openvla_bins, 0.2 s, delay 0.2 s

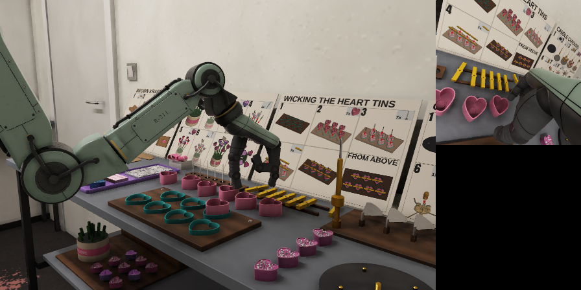R 86 83 869, 0 98 19, 97 -4 23, 42, tips 19 14 149, 19 98 150, 8 52 89, -13 48 80. Base. Camera 329, 0 -98 -19

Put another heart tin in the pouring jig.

135 128 130 129 154 134 93 128 128 128 128 128 128 128 128 128 128 128 128 128 128 128
